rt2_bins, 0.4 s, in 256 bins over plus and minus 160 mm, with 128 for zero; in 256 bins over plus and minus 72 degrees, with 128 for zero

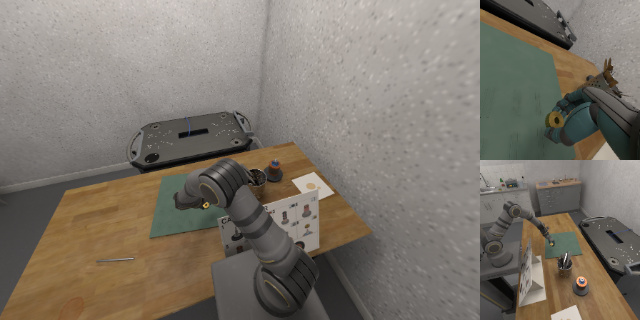R 454 173 93, -2 6 -100, 61 -79 -6, 24, tips 13 20 104, 21 57 105, 5 57 105. Base. Camera 17 135 816, 67 -21 -71, -30 -95 0

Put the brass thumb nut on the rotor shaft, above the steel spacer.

0 159 101 181 145 132 152 225 128 128 128 128 128 128 128 128 128 128 128 128
